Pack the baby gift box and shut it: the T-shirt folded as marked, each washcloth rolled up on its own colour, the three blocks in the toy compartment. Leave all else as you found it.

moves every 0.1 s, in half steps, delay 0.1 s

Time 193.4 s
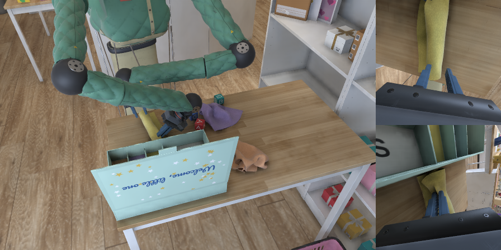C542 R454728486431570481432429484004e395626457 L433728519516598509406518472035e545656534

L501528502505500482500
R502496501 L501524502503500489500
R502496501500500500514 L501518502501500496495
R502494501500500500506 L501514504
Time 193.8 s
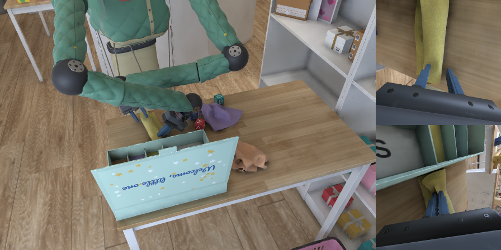C542 R454728486431570481432429484004e396626457 L433734518527596512408529473038e538657531

R498494501498500501513 L501512504
R498492499
R500492500500500500500
R509494504501500498500
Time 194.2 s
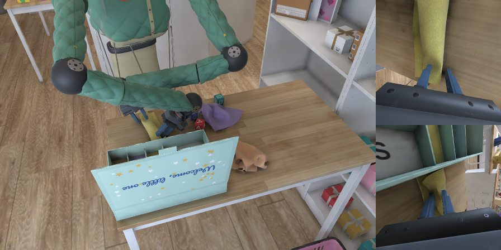C542 R454727485431570481432429484018e395625456 L433736519527595512408530473034e538658531

R519496507503500495500
R523496508502500493500
R523494508502500491500
R516494506502500493500
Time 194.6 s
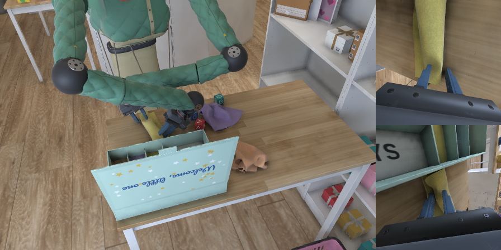C542 R457727486434573482429432483020e396625457 L433736519528595512408530473034e537658531

R511492503502500491500
R506488500505500480500
R502482499508500471500
R499476498509500466500
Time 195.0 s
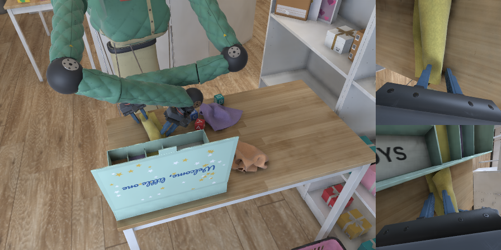C542 R459725486443580485422441481020e392624456 L433736519528595512408530473034e537658531

R501472498509500466500
R501476498509500466500
R502480499509500464505
R498488499509500466500
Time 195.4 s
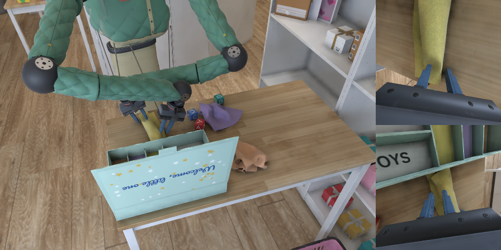C542 R459721485465593491410464477020e375621453 L433736519528595512408530473034e538658531

R493494496509500466510
R484500494510500468500
R476500494510500468505e399506512
R467498495509500466500e393504518
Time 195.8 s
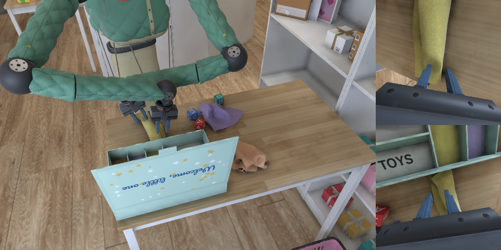C542 R455721484489599498404488476035e356622454 L433736519528595512408530473034e538658531

R464496491509500466505
R459498489508500469500
R457500489508500471500
R474500495505500480500
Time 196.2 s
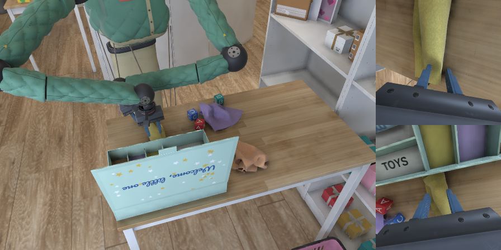C542 R446722481513599504404513476040e332622459 L433736519528595512409530473034e538659531

R492498500
hold
hold
hold
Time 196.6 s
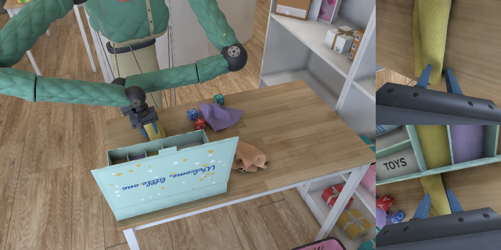C542 R444722480519598505405520476040e323623462 L433736519528595512408530473034e538658531

hold
hold
R499498504
hold
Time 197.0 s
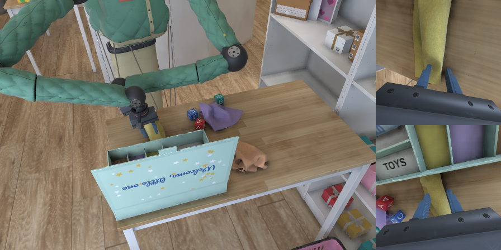C542 R444722480519598505405520476040e322623462 L433736519528595512408530473034e538659531

hold
hold
R505498509497500503507 L497490503496498507505
R508500514493498506514 L495476504493496512511
R511502516491496507500 L499472502491496513500e526490509
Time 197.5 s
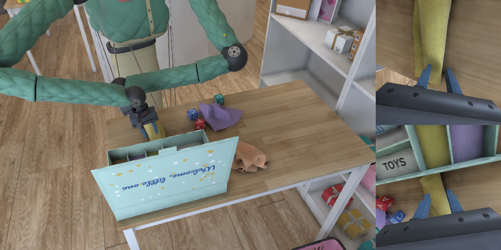C542 R444722481518598505405519476044e323623462 L432735518526596511408528472035e539658531

R511504516491496507507 L501474502491496513511
R508506514492496508500 L505482505489494513500
R506508513492498508507 L512490507487494514512
R508508512491498507500e535502490 L520490511487494514500
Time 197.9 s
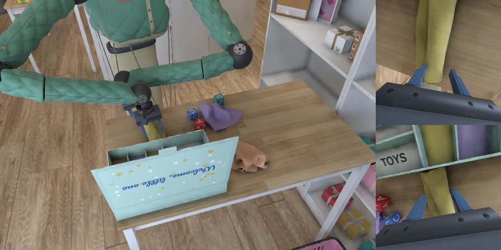C542 R446723484513599499405512472061e330624460 L432730519517598506407518467056e545657534

R505510511491496507507 L525490514488494516511
R504510507492496508500 L524494512490494515500
R504514507492498508500 L517500510489494513500
R503518503 L510510506
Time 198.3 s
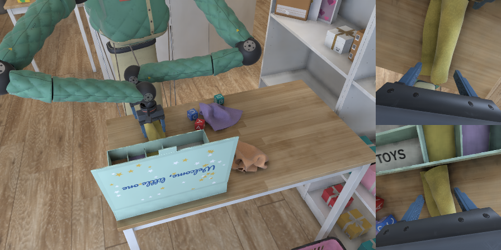C542 R448726485507600493405504469075e337625458 L437729521504600497408503462079e557659544

R501524504 L505522503
R499528502 L501530502e499508504
R501528502 L501532502e500510506
R501522502 L503524503e502510508
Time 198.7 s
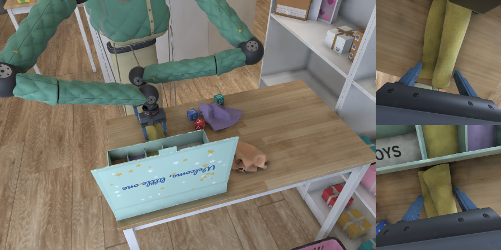C542 R448731486506599492405503469075e338628459 L438734521503600495408500461079e557660545

R501514504 L504516505e502506506
L501506504e501502502
hold
L501502502
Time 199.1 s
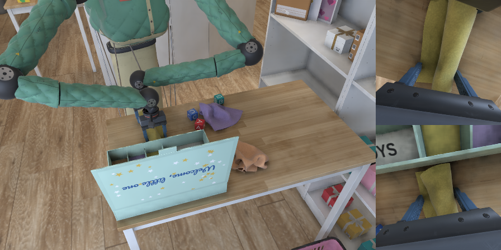C542 R448734486506599492405503469075e339630459 L438737521503600495408500461079e557662546

R498504501499498502493 L501500502498498501490
R498502501 L501500502499498502490
L499502502
hold
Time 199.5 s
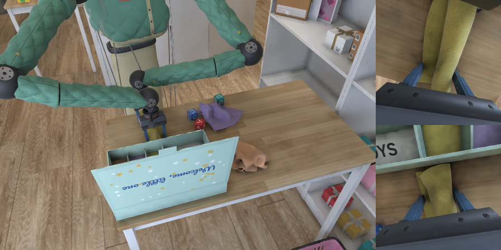C542 R448734486506599492405503468068e339630459 L438738521503600494408500460069e557662547

L498502501500500500500
hold
hold
L501500502499500502504
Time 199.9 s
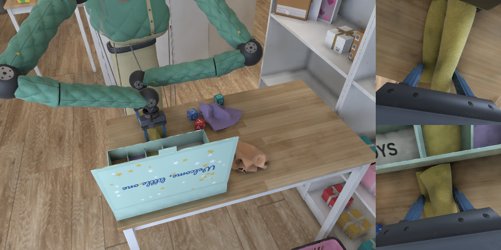C542 R448734486506599492405503468068e339630459 L438738521503600495408501460069e557662546

hold
R499502502499500502497 L502502501498500501497
R499502502499500502490
R498502501499500502490
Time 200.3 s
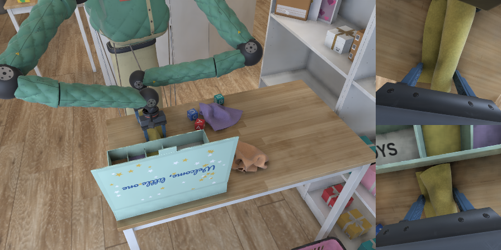C542 R448734486506599492405503468068e339630459 L438738521503600494408501461070e557662546

R498502501499500502509 L501502502501500502500
hold
hold
hold
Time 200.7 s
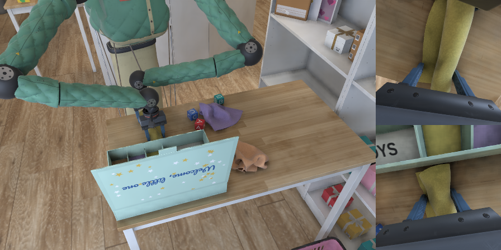C542 R448734486506599492405503468058e339630459 L438738521503600495408501461070e557662546

R499502502499502502490 L501502502499500502490
R499502502499502502490 L501502502499500502490
L500502500498500501490
hold
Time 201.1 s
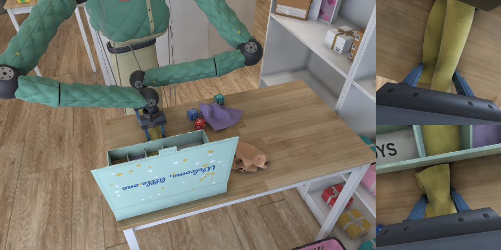C542 R448734486506599491405503469057e339630459 L438738521503600495408500461064e557662547

R498504501500500500503
R498502501500500500493 L499502502501500502490
L499502502499500502490
R498502501499500502490
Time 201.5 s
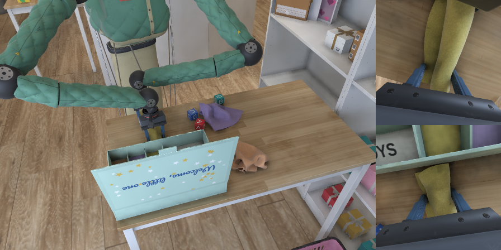C542 R448734485507599492405504469059e338630459 L438738521503600495408501461059e557662546

L500502500499500502503
R498502501499500502503
hold
R499502502499500502490 L501502502500500500490
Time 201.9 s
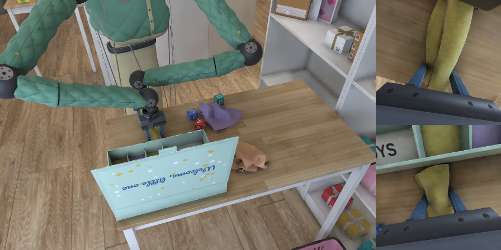C542 R448734485506599492405503469052e338630459 L438738521502600495408500461054e557662546

R501502502499500502490 L501502502500500500490
R499502502499500502490 L501502502498500501490
R498502501498500501503
hold
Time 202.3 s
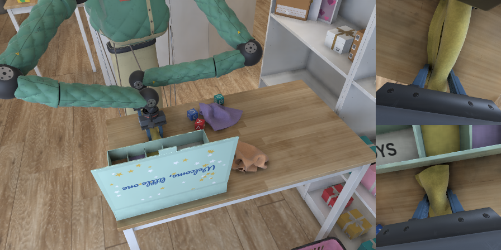C542 R448734485506599491405503469042e339630459 L438738521503600495408501461044e557662546

hold
R501502502501500502490 L499502502501500502490
R499502502501500502490 L498502501501500502490
R498502501499500502490 L498502501500498500503
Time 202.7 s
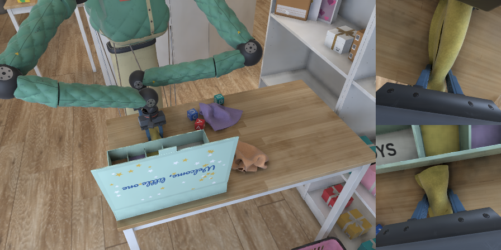C542 R447734485506599492405503469045e338630459 L438738521503600495408500461035e557662546

R498502501499500502490
L501502502499500502500
R499502502498500501503
hold
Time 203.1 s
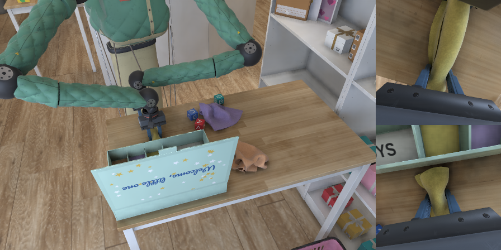C542 R447734485506599492405503468034e338630459 L437738521503600495408500460038e556663546

L501502502500500500500
R501502502501500502490 L501502502500500500490
R499502502501500502490 L501502502500500500490
R498502501500500500490
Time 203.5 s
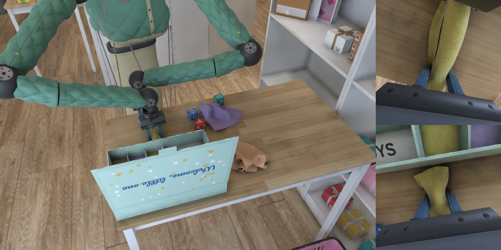C542 R447734485506599491405503468037e338630459 L437738521503600495408500461034e556663546

hold
hold
R501500502499500502500
R501500502499500502491 L499502502498500501490
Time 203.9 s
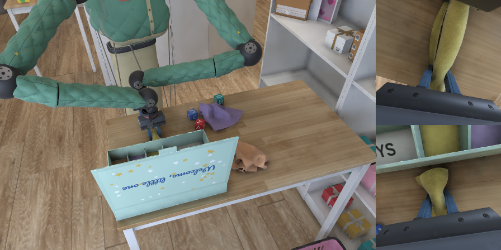C542 R447734485506599492405504468028e338630459 L437738521503600495408501461028e556663546

R498502501 L499502502498500501490
hold
hold
hold
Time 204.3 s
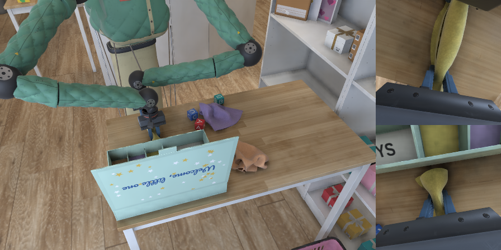C542 R447734485506599492405503468021e338630459 L437738521503600494408500461020e556663546

hold
R501502502498500501504
L501502502501500502505
R501500502500500500497
Re512496497 L501502502500500500495
R501502502499500502495
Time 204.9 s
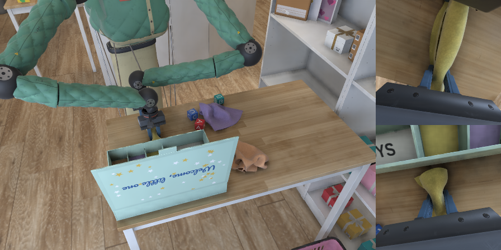C542 R447734485506599492405503468026e338630459 L437738521502600495408500461025e556663546

hold
hold
hold
R498498501500500500494 L501500504500500500495
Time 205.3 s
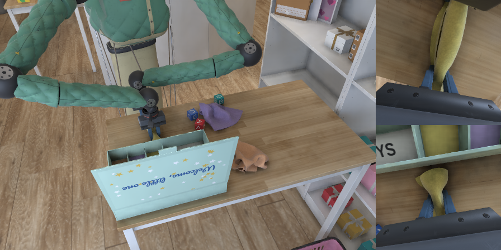C542 R447734485505599491405502468022e339629459 L437738521503600495408500461021e556663546

R500496500 L501498504
R501490502 L499492504e503492497
R501482504 L500482506e505490496
R499474504 L502474506e507486496
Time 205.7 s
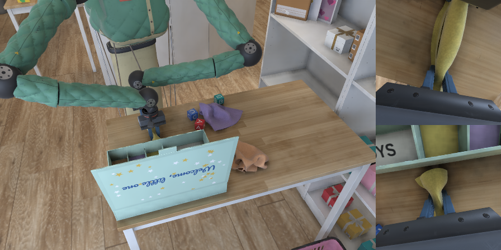C542 R447733485505599492405502468019e339629459 L437737521503600495408501461018e556662546

R500470506500502500496 L502468506e507484494
R501462504498502499508 L503462503498502501503e509480493
R501456502495504497500 L504458501496504499500e508478492
R501450498493504498500 L505450495493504498500e507472488
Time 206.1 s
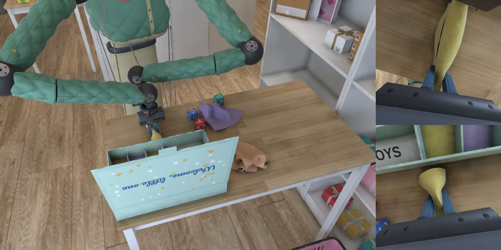C542 R447726485506599490405503470019e336625458 L437730521503600494408500461017e558658544

R502448493494504500500 L504444491493504498497e506468484
R503446489496504499500 L503444489495504497500e506466484
R503450489496504499500 L505448488495506497496e506468486
R503456487493506498500 L505458488495506497500e507472490
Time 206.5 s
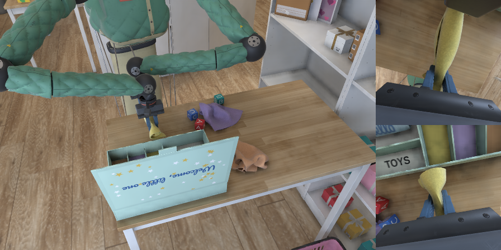C542 R447717484507599486404503472020e335620458 L438720519504599490407500464019e558653541

R506466484493506498500 L508468485496504499500e509476493
R506478478 L511478478496502499500e509478495
R508486469 L512488470498502499500e510482497
R512488455498502501500 L517490458498504499500e512480499
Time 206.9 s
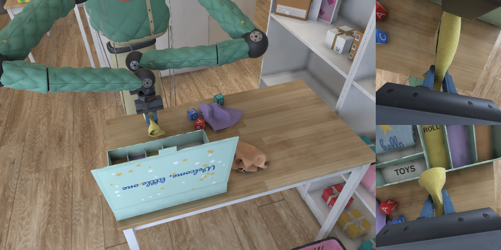C542 R448710480507598482403503475019e334617457 L440713515505599486406500467018e559647539

R517490441 L520490447e515478500
R518490433498502499500 L523490435498502501500e512476499
R521490426 L523490427498502501500e507476496
R521490419498502499500 L523492419e504476493
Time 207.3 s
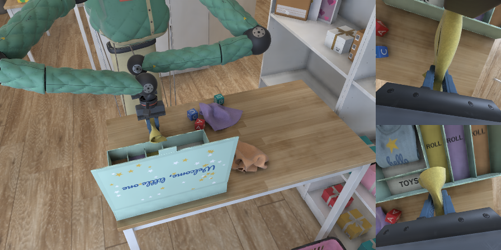C542 R451708465507598481403503477019e335613457 L444711501505599485405500469018e562641538

R522492417 L524492416498502499500e502478491
R522494415498502499500 L525492420498504499500e500482492
R520496417 L523492425e500484492
R522494423496500499500 L521492428496502501500e495486491
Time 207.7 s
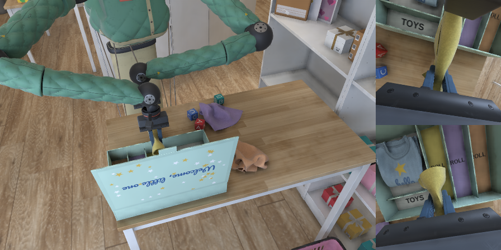C542 R455707449507598481403503478019e337611456 L449710485505599484404500471018e562638537

R520494432 L518496433496502501500e493490491
R518498439498502499500 L520500438
R514504446 L516504446
R510510447 L514508446
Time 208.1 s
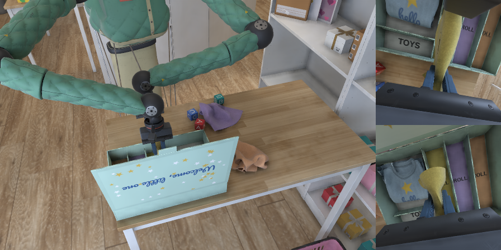C542 R459707434507598479402503478019e341611455 L453710470505598483404500472018e561635535

R507514452498500501500 L511514451
R507518452 L509520452e477508486
R507518459 L505522459e477508486
R504510476 L504512476
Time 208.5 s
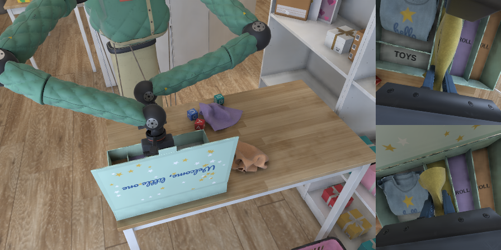C542 R461711422507598479402503479019e344613454 L455714458505598483404500472018e558636533

R502500493
hold
hold
hold
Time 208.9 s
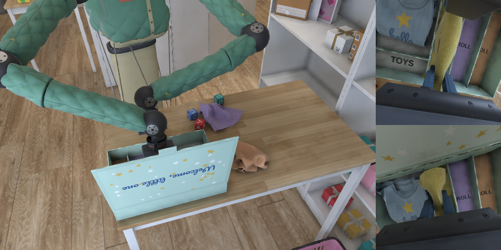C542 R462712419507597479402503479019e346614454 L456716455505598483404500472018e557636532

hold
hold
R502498501 L501498502
hold
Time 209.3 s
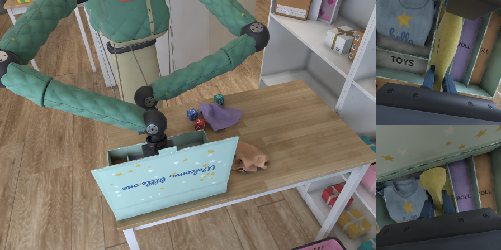C542 R462712419507597479402503479019e346614454 L456716455505598482404500472018e557636532

hold
hold
R498514501 L499514502
R496532499e516518500 L496530499
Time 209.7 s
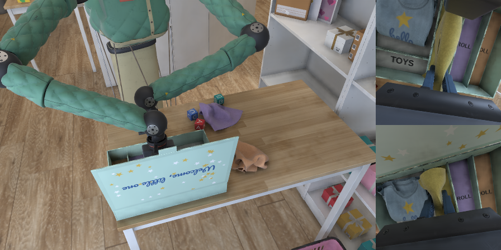C542 R462712418507597479402503479019e346614454 L456716454505598482404499472018e557636532

R494538500 L494538500
R496534499 L494534500
R494532502 L494532500
R494532502 L494532502e480518495
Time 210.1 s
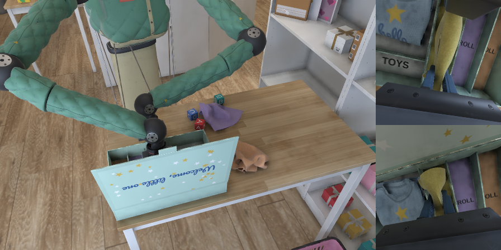C542 R460721418507598479402503479019e347617455 L454724454505598483404500472018e555641532

R494528502 L495532504
R495528504 L496530501
R497524503 L496524501
R501518502 L499518502
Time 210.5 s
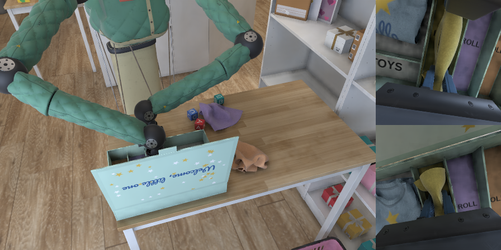C542 R459728418507597479402503479019e347621455 L453732453505598483404500472018e552644532

R501514502 L499516502
R501510504 L501512502
R499506502 L501508504
R499506502 L501506504
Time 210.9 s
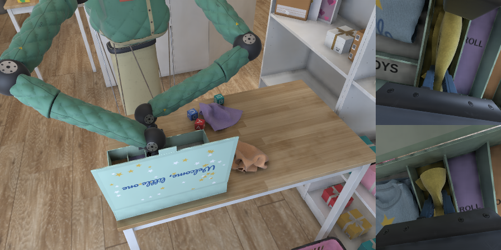C542 R459731418508597479402503479019e348623455 L453735453505598482404499472018e551647532

hold
hold
R501498502500500500514
hold
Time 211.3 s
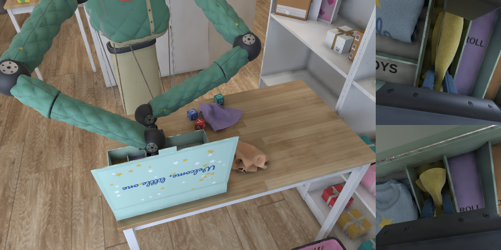C542 R459732418508597479402503479018e348624456 L453736453505598482404499472018e551647532

R501498502500500500496
hold
hold
hold
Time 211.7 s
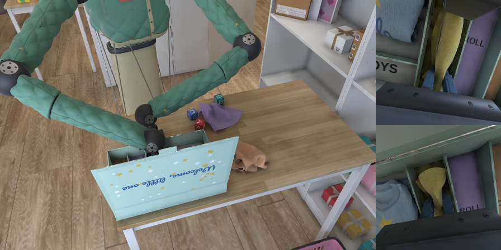C542 R459732418508597479402503479018e348624456 L453736453505598482404499472018e551647532

hold
R503496503500500500508 L503498503500500500508
R504496505500500500516 L504496505500500500516
R505494503 L504494505
R505492503500500500504 L503490503500500500504
R503490503 L503488503
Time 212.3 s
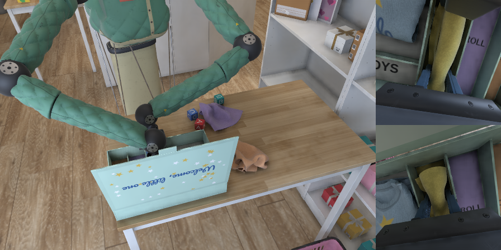C542 R459732418508598479402503479034e348624456 L453736454505598483404500472034e551647533

R499488504498500501504 L501488504500500500504
R499486504 L501486504
R500484506 L501484504
R500478508 L499480504e496490493
